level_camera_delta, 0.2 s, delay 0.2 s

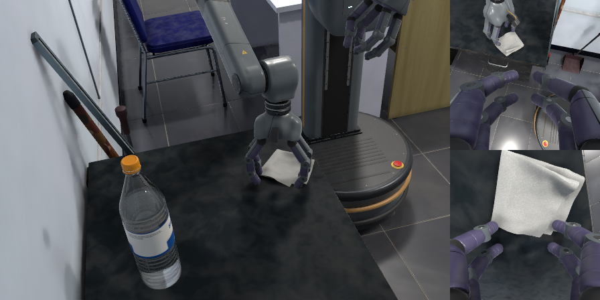R 58 792 889, -3 99 -17, 97 -1 -24, 91, tips 22 -55 176, 22 55 176, -22 51 176, -22 -51 176. L 292 577 1119, -53 81 -23, -40 0 92, 23, tips 22 21 176, 22 -21 176, -22 -21 176, -22 21 176. Camera 817, -6 62 79, 100 10 0

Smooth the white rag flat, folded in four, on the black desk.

R492470505500500501476t500512499i500482499m500483498r500517499 L500500500500500500499t500500500i500500500m500500500r500500500
